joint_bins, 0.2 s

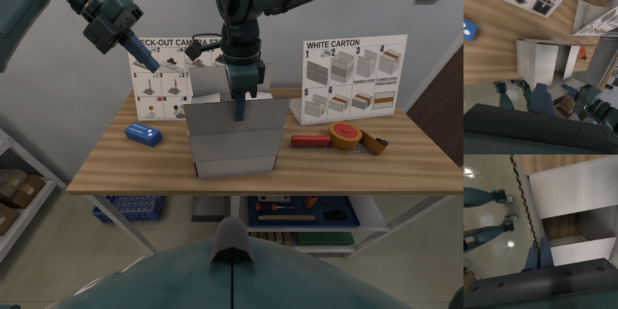R joints 131 4 -131 84 -40 68 137, 469 -15 1090, 0 0 -100, 99 12 0, 3. L joints 87 37 -56 68 107 -101 33, 548 180 1165, -4 -57 -82, -6 -82 57, 0. Torso joints 427. Base. Head 0 48. Camera 108 0 1354, 67 0 -74, 0 -100 0

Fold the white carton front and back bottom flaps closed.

122 138 136 130 115 133 114 0 128 128 128 128 128 128 128 3 128 128 128 128 128 128
